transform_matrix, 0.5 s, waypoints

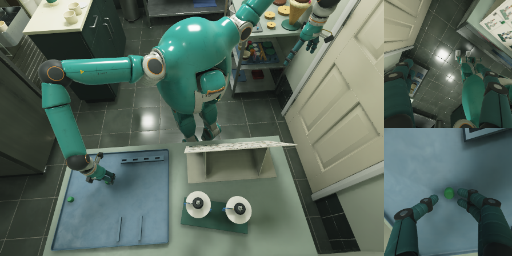R 175 -636 45, 0 0 -100, 66 75 0, 36, tips 0 -27 145, 12 26 146, -12 26 146. L 300 321 360, 0 0 -100, 0 -100 0, 126, tips 0 75 145, 12 -74 147, -12 -74 147. Base. Camera 636 -428 939, -44 26 -86, 56 83 -3
right matrix: -0.751 0.660 -0.001 0.175 0.660 0.751 -0.001 -0.636 0.001 -0.001 -1.000 0.045; gripper: 0.036; thumb: 0.000 -0.027 0.145; index: 0.012 0.026 0.146; middle: -0.012 0.026 0.146
left matrix: 1.000 -0.003 0.003 0.300 -0.003 -1.000 -0.001 0.321 0.003 0.001 -1.000 0.360; gripper: 0.126; thumb: 0.000 0.075 0.145; index: 0.012 -0.074 0.147; middle: -0.012 -0.074 0.147
base: 0.000 0.000 0.000

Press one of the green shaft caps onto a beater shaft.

right matrix: -0.751 0.661 0.000 0.175 0.661 0.751 -0.002 -0.636 -0.001 -0.001 -1.000 0.026; index: 0.012 0.026 0.147
